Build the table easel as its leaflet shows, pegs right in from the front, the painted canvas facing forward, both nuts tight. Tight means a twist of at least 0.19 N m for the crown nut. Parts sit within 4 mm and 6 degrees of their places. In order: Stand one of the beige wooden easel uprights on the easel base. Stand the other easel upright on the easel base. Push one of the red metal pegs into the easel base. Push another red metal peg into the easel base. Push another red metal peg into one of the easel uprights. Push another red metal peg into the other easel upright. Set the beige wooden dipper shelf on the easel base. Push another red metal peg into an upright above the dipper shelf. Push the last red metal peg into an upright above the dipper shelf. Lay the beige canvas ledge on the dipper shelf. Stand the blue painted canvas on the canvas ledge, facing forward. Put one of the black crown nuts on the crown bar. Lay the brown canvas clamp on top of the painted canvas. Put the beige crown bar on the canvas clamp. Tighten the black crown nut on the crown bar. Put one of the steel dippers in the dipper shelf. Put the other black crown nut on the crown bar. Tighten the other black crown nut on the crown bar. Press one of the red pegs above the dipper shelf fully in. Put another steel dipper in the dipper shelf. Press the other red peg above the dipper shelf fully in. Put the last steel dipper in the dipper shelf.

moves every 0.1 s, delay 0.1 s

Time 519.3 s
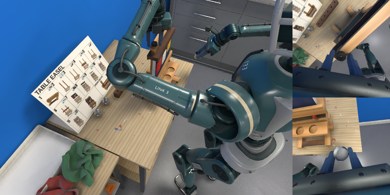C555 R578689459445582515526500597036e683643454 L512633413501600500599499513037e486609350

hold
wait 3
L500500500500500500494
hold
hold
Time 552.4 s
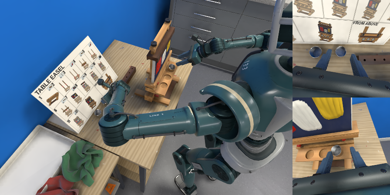C555 R547686444428567520526500596048e658658454 L452711400454582534559500581052e480630316

R495501495497501492500
R495501495497500491500
R495501495498500491500
R494502496498501493500
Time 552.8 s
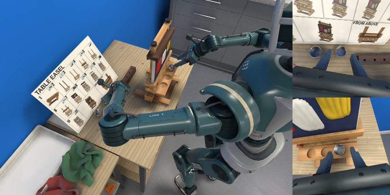C555 R545687442436575518527500596048e652656455 L452711400454582534559500581052e480630316

R494505497498501495500
R494509499499500497500e490498500
R494512501
R494513502
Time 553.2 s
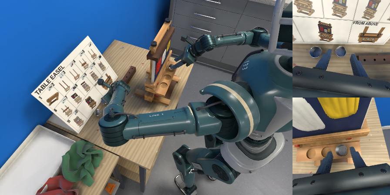C555 R542690441442580517528500596048e645655455 L452711400454582534559500581052e480630316

R494513502
R495510502
R496508501
R496507500
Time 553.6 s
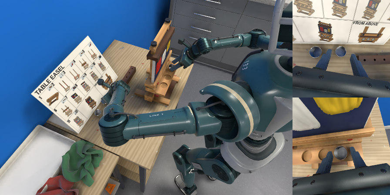C555 R540695442442580516528500596048e644657454 L452711400454582534559500581052e480630316

R497506501
R498504501
R498502500
hold
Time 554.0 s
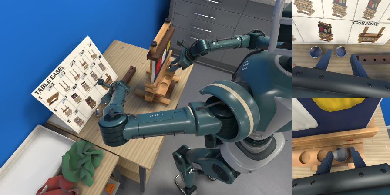C555 R539697442442579517528500596048e643658453 L452711400454582534559500581052e480630316

R500500500
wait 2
R500500500500500500496
R500500501500500500492
hold
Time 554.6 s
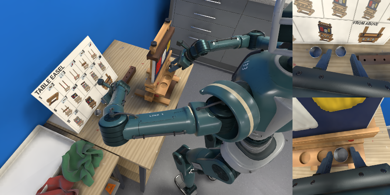C555 R539697442442579517528500596044e643658453 L452711400454582534559500581052e480630316

hold
R500500500500500500496
hold
R500500500500500500495
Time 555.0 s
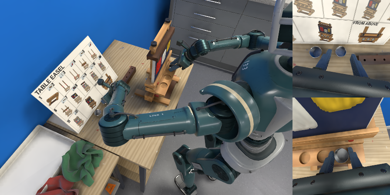C555 R539697442442579516528500596038e643658453 L452711400454582534559500581052e480630316

hold
hold
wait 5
R501500500
hold
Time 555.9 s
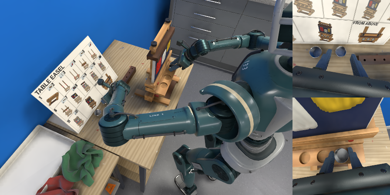C555 R539697442442579517528500596037e643658453 L452711400454582534559500581052e480630316

R502500500500500499500
hold
R501501499499500497500
R501501499499500496500
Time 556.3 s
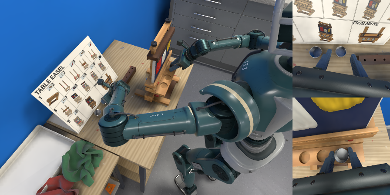C555 R539697442442580516528500596037e644658454 L452711400454582534559500581052e480630316

R500501499499500496500
R500501500499500495500
R500501500499500495500
R500502500499500495500
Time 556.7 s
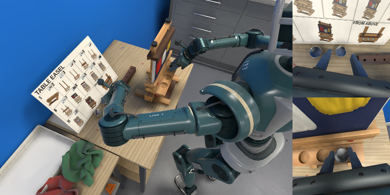C555 R539697442448584515528500596037e641657454 L452711400454582534559500581052e480630316

R499502500499500495500
R499502500498500495500
R499502501
R499502501500500499500
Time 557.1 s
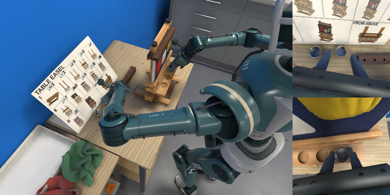C555 R539698443454588513528500596037e637655454 L452711400454582534559500581052e480630316

hold
R500502500
hold
hold
R500500500
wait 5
R500500501500500500515 L499502501
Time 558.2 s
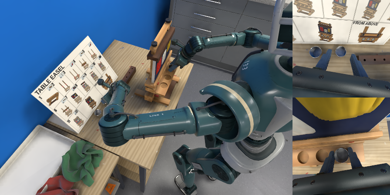C555 R539698442454588514528499596037e637655454 L452711400454582534559500581052e480630316

R500500501500500500509 L499505501
L499509501
L498512501
L498514502
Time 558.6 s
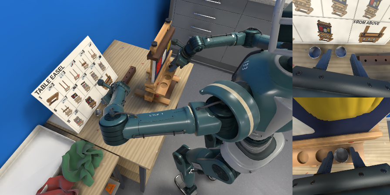C555 R539698443454588514528500596046e637655454 L451713400454582534559500581052e480631317

L498514503
R501497499 L497512503
R503493498 L496511503
R506487498 L495510504
